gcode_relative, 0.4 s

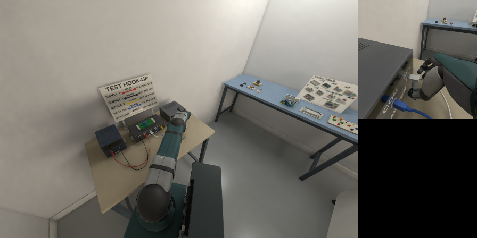R 92 -815 41, 49 -35 -80, -65 -76 -7, 15, tips 17 26 106, 17 69 108, 6 43 74. Base. Head -78 43. Camera -43 91 850, 15 -72 -68, -98 -20 0

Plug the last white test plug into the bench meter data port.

G91 G1 X1.3 Y0.0 Z-1.0 A-0.5 B0.1 C0.0 S15.2
M100 (index) 0.1 -1.0 0.2
